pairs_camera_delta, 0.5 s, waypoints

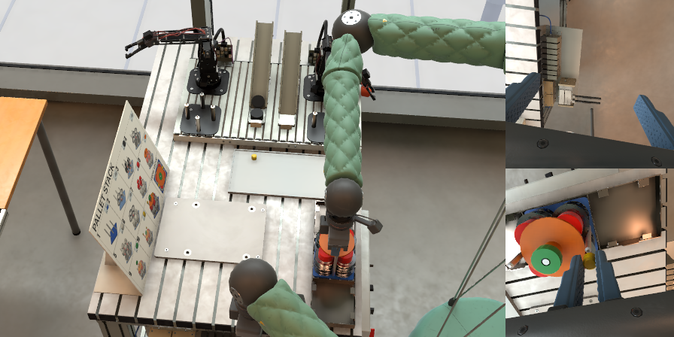R 205 196 1736, 0 63 78, -10 78 -62, 15. L 2 337 1430, 0 63 78, -20 76 -61, 110. Base. Camera 1601, 0 -63 -78

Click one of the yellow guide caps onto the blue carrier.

R: position x=+7 y=+13 z=+16 rotation rx=+0.0 ry=-0.1 rz=+0.1 grip=-14 | L: position x=+0 y=+0 z=+0 | base forward=+0 left=+0 turn_left=+0.0
